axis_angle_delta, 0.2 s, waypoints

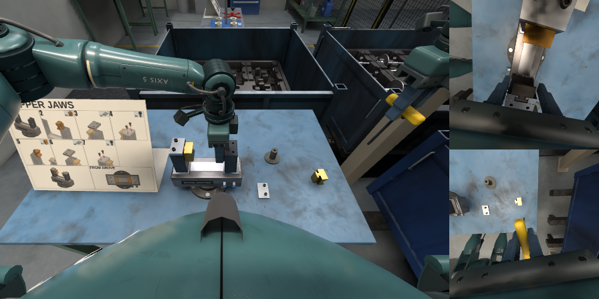R 392 -358 331, 0 0 -100, 18 -98 0, 16. L 427 9 175, 0 0 -100, 100 -1 0, 56. Base. Head -1 51. Camera 106 -1 567, 63 -1 -77, -1 -100 0

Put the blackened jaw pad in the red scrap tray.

right position: 0.0 0.0 0.0; gripper: 0.0
left position: 0.0 0.0 0.0; rotation: -1.00 0.04 -0.01 0.4; gripper: 1.6
base: 0.0 0.0 0.0
head: 0.0 -0.1
